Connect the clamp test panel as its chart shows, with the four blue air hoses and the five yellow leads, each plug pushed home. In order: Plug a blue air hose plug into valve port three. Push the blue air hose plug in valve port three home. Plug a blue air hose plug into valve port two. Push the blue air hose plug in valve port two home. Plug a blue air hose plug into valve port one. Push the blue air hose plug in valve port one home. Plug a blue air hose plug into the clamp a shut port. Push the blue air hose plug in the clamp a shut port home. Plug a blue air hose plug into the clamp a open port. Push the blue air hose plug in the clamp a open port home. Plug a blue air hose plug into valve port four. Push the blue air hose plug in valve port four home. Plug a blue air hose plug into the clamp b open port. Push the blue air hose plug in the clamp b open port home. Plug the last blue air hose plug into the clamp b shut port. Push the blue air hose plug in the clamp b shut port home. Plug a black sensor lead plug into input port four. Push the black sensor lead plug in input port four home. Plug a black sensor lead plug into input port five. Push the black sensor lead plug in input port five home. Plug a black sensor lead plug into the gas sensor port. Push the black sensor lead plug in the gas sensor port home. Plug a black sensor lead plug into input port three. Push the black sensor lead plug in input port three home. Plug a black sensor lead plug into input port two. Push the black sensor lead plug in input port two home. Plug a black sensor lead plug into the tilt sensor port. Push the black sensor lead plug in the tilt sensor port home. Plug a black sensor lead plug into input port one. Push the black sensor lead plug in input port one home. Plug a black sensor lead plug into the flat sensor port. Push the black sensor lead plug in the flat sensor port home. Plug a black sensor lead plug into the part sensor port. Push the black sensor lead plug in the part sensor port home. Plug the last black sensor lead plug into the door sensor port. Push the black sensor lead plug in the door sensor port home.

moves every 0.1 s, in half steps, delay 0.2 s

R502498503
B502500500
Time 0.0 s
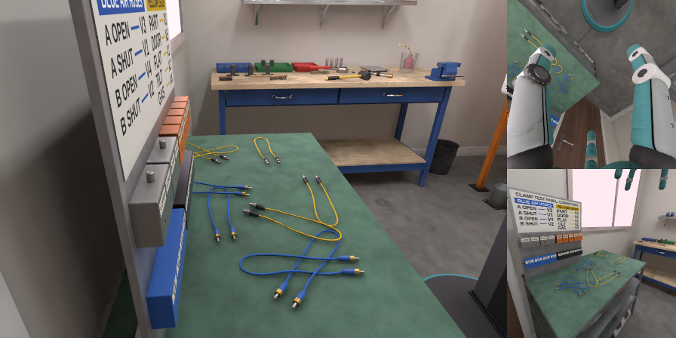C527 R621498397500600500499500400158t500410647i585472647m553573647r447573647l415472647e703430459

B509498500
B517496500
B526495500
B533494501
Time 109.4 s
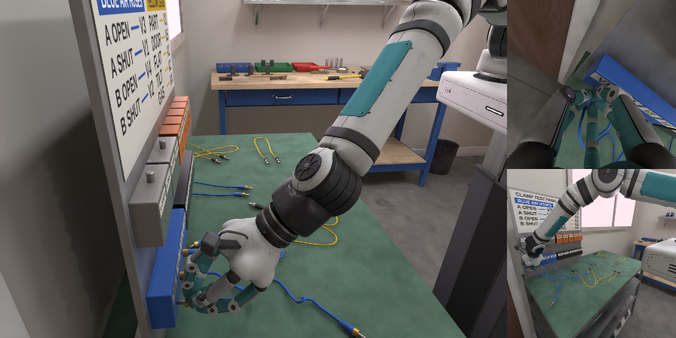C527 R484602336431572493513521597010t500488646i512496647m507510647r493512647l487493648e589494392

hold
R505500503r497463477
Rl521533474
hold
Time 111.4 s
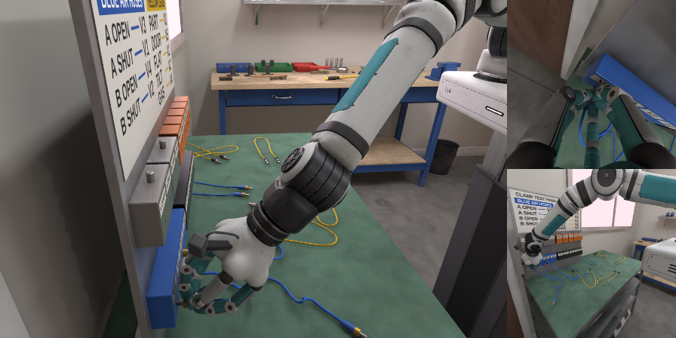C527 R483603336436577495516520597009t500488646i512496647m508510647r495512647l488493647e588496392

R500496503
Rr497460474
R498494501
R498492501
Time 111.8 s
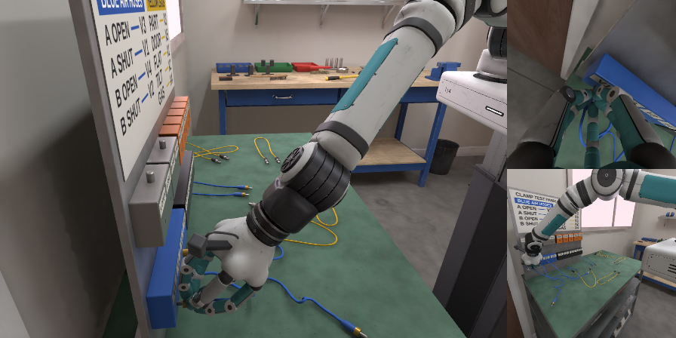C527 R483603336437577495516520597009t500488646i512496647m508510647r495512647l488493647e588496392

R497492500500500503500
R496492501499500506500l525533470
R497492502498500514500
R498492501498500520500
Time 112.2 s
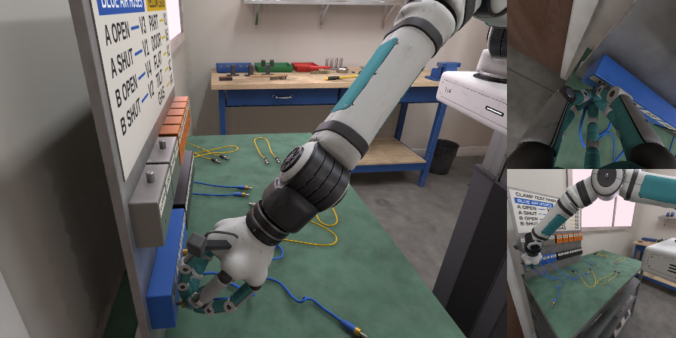C527 R483603336436577495516520597009t500488646i512496647m508510647r495512647l488493647e588496392

R501492502497502525500r498460473
R502494503497502528500
R501496502497500528500l526533469
R501496502497500528500
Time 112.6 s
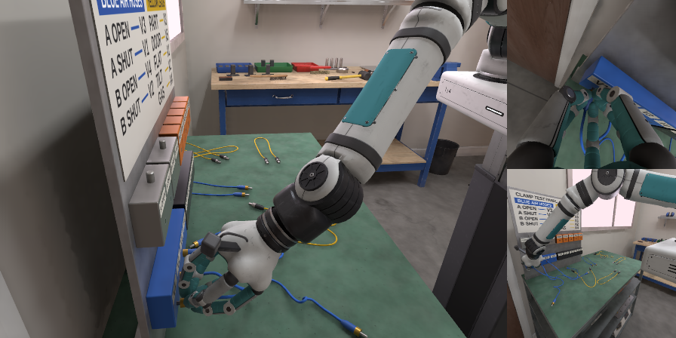C527 R483602336426567494513523596010t500488646i512496647m508510647r495512647l488493647e589495391

R500494503497500522500
R498492501r498459472
hold
hold
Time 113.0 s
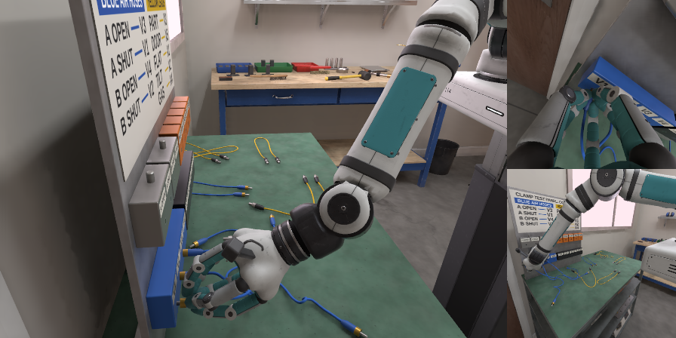C527 R483603336416554493509526596010t500488646i512496647m508510647r495513647l488493647e590497389

R494486502t500498500i501499500m500502499r497461472l524533469
R493482501
R491480502t500495500i504499500m502504500r494464474l520532471
R491482502t500499500i501500500m500501500r496462473l522532471
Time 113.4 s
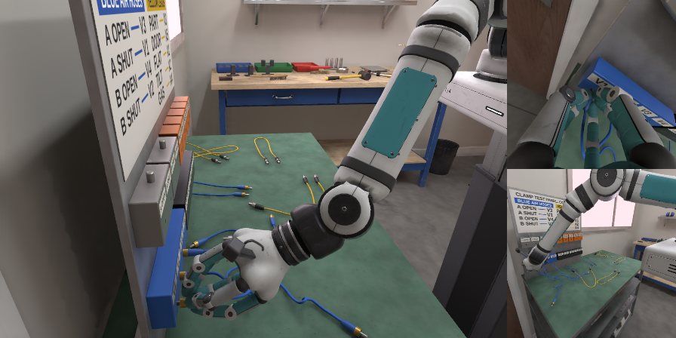C527 R483603336416554493509526596010t500487646i513496647m508510647r495513647l488493647e590497389

R491482502t500496500i504499500m502504500r494465474l518532472
R494484502t500499500i502499500m501501500r494464475l520531473
Rt500495500i505498500m503504500r491467477l517530474
R497486502t500493500i507498500m504506500r489470479l514528477
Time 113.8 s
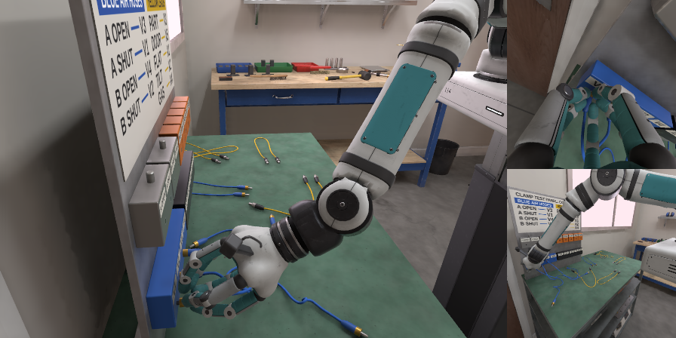C527 R482601336416554493509526596017t500483646i515495646m510513646r493514646l484495647e590496389

Rt500491500i509497500m505507500r486473481l511527479
Rm504506500r484486489l510524480
Rr493520514l502507495
R503502508i504499501r495524517l495494504
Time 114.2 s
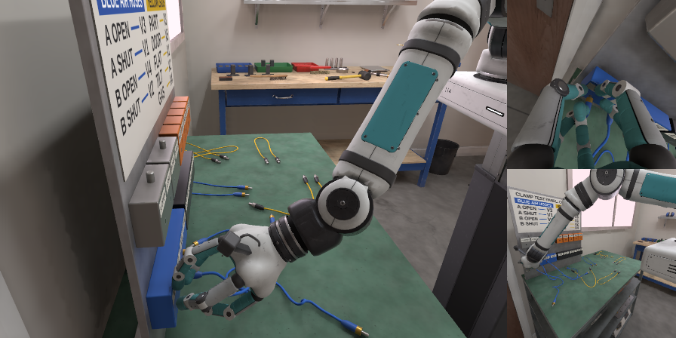C527 R482599335416553492508527596027t500475646i521493646m514519646r488489626l482507640e591496389

R511508504502498503500t500497500i506499501m502503500r495527518l492488506
R518514504502496506500i506499501r492524515l493487505
R514524502499496506500i503499500r490518512l493490504
R505528503t500502500i498500500m499499500r499509505l499494502
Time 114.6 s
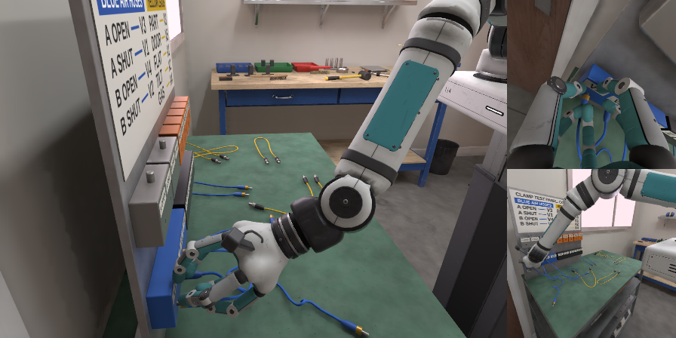C527 R483599336415552492507527596030t500472646i527491647m516522646r489508638l477501643e591495389

R501522504501498502500t500505500i495501500m497496500r499506505l504497501
R501518504r496505506
Rt500505500i495502500m497496500r499500503l505500500
Rt500505500i495502500m497496500r501497501l505501500
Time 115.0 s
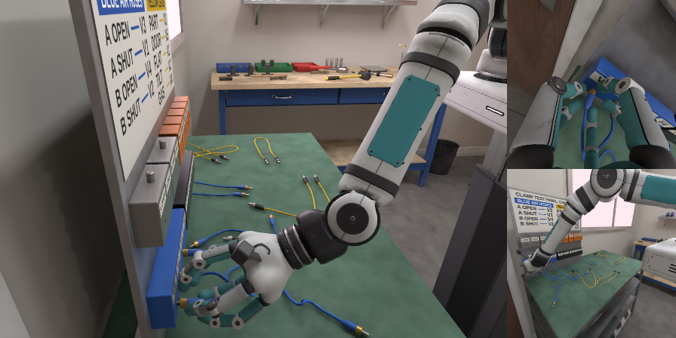C527 R484604336414550490505527596034t500474646i526491647m516521647r487519645l475492647e590498389

Ri495502500m497496500r502496500l505501500
Rt500505500i495502500m497496500r503496500l505502500
R502498503t500505500i494502500m497496500r503496500l505502500
Ri494502500m497496500r503496500l505502500
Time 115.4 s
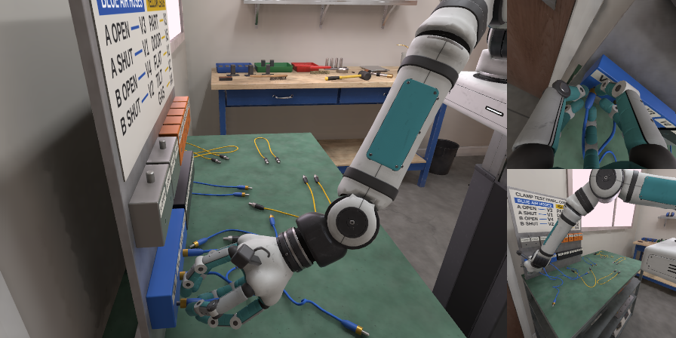C527 R484605336414550490505527596025t500480646i521493647m512517647r488516647l480493647e590499389

Rt500505500i494502500m497496500r503496500l505502500
Rt500505500i494502499m497496500r500500499l500500499
Rt500505500i494502499m497496500l499500499
Rt500505500i494502500m497495500r499500499
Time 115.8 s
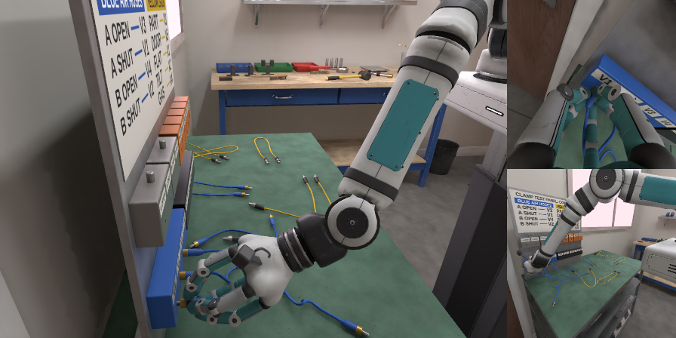C527 R484605336414550490505526596016t500485647i515496647m509513647r490514648l484494648e590499389

Rt500505500i495501500m497495500
Rt500500499i494502500m496495499
R498498501t500507496i490503494m494491494r505493496l509503496
R494498502t500517489i476507483m486479483r514480486l523508486
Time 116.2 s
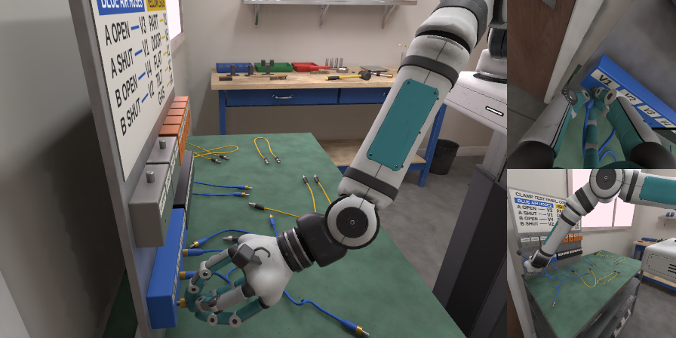C527 R484605336414550490505527596012t500489648i511497648m507510648r489515647l483494647e590499389

R492498503t500526482i466511469m480470470r521471474l534511474
R489500506t500527480i464511466m479469467r522470471l535512471
R487502505t500526481i465511467
R484504505m480469468l533513473
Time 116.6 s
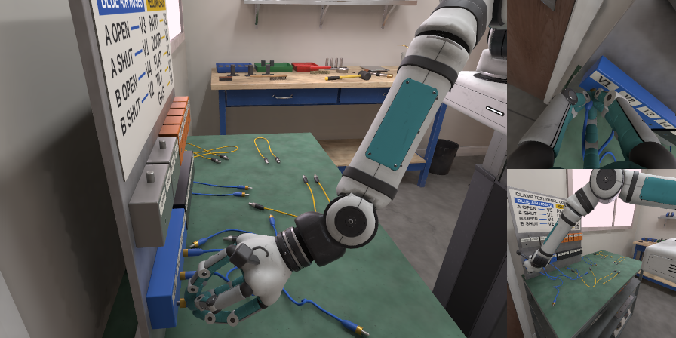C527 R483604336414550490504527596007t500491646i508498647m504509647r491513646l486494646e590499389

R482504506
R482506506
R484508505
R482508506
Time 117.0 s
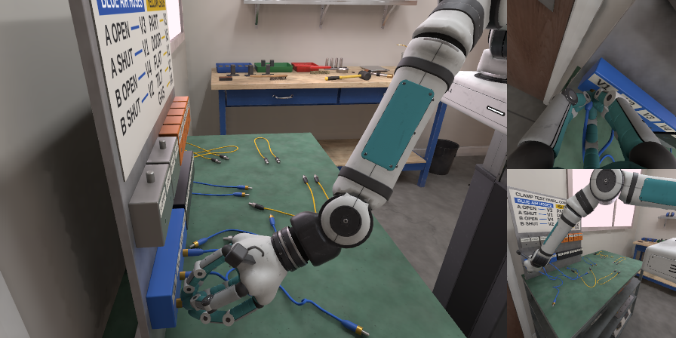C527 R482604336414550490504527596006t500492645i508499646m504509647r491513646l486494645e589500389

R482510506
hold
hold
R488508507
R492506506
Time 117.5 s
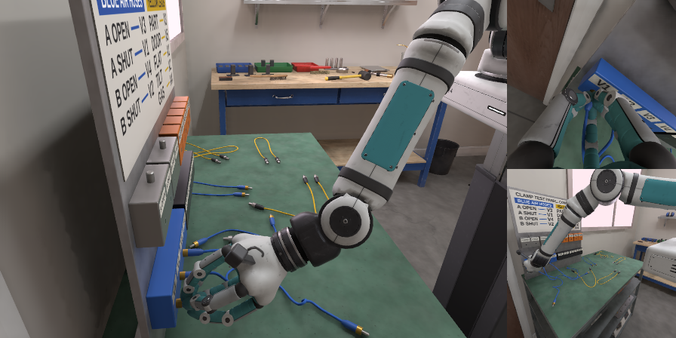C527 R482604336414549490504527596006t500492645i507499646m503509646r491513646l487493645e589501389

R495502504
R497498502
R498498504
R498498504t500519487i473508478m485475478r517477481l525511481
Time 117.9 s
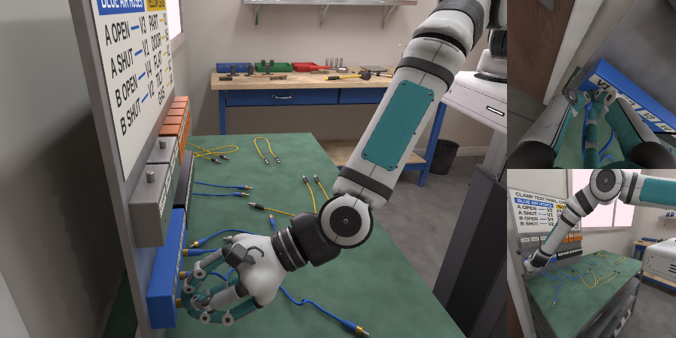C527 R482604336414550490504527596006t500492645i507499646m503509646r491513646l487493645e589500389

Rt500507496i490503494m494491494r506491495l509504495
Rt500499500i501500500m500501500r500500501l499500500
Rr500501500
Rt500500499i500500499m500500499r500500499
Rt500500499i500500499m500500499l500500499
Rt500498499i502499499m502501499r499501499l498500499
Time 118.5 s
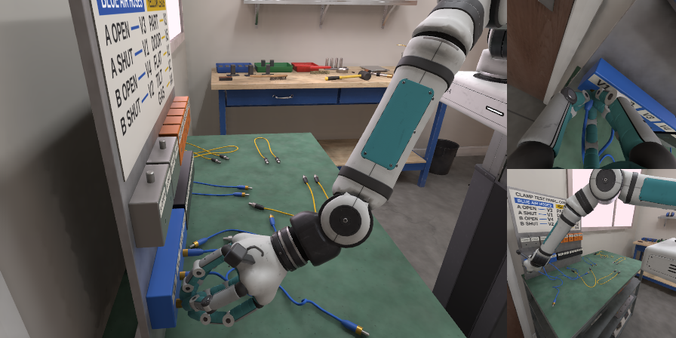C527 R482604336414550490505527596011t500490646i510499647m504511647r490515647l485492646e590500389

Rt500492500i507497500m505505500r496505499l493499500
Rt500488500i509496500m507506500r494507499l490500500
R504498502t500491501r496505500l491500501
Rt500496501i505497500m504503500r498502501l496501501
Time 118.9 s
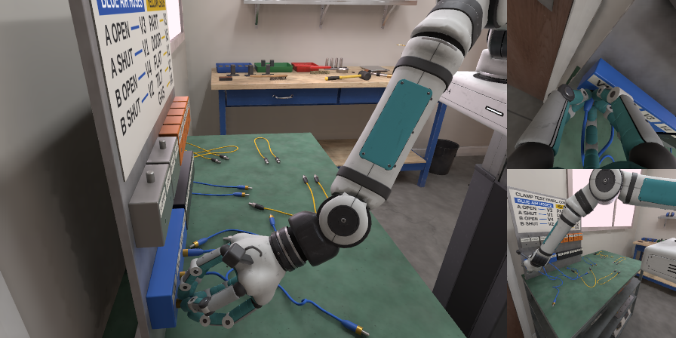C527 R481604336414550490505527596018t500485645i513497646m507513646r488517646l482491645e589500389

Rm502501500r501499501l500501501
Rl502501500
Rr502497500l503501500
Rt500497500i504499500m503503500r499500500l499500500
R510494503t500494500i506498500m504505500r498503500l497499500
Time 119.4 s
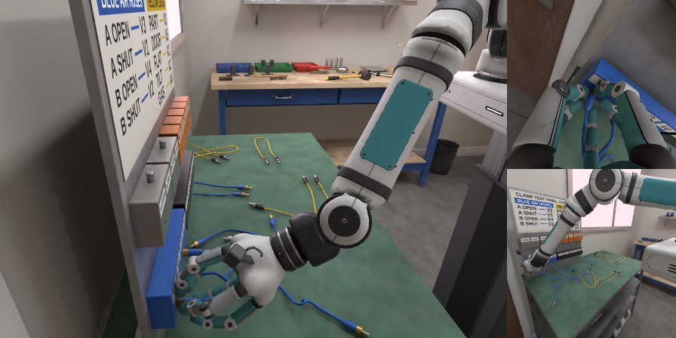C527 R481604336414550490505527596028t500479646i520494646m512517646r486520646l477492646e590500389

R517492505r498503500
R514492505t500497500l498500500
hold
hold
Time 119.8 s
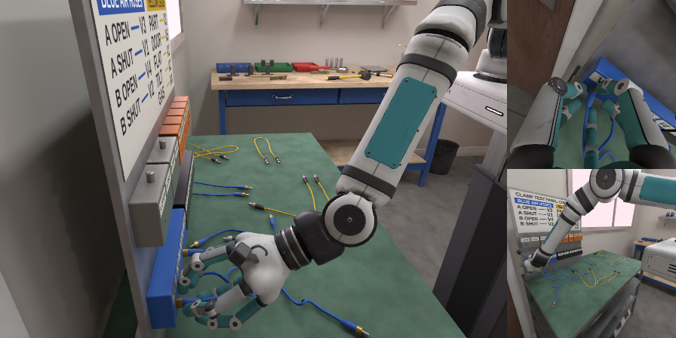C527 R483604336414550490504527596037t500473646i525492646m515521646r484521646l475491646e590498389

hold
R519484505t500496500i504499500m502503500r498503500l496499500
R541470506t500494500i506498500m504505500r496505500l494498500
R567460508503496498500
R587462511508488491500
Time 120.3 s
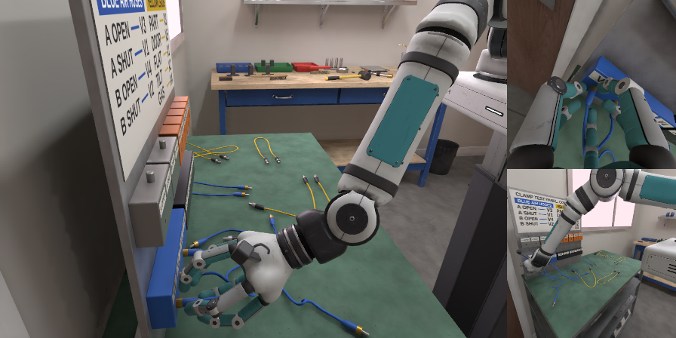C527 R485603336414550490505526596039t500473646i526492646m516522646r484522646l474492646e591496389

R595464512516478485500
R594468513522468480500
R588470512524462476500
R584470513524460476500
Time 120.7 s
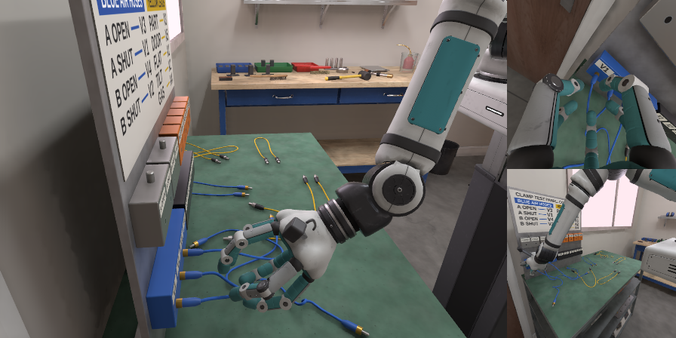C527 R502595338418556486497520598050t500467646i531490646m519527646r481527646l469490646e598479390

R584470513521458478500
R581470513520456480500
R577474511520454480500
R574476510518452481500
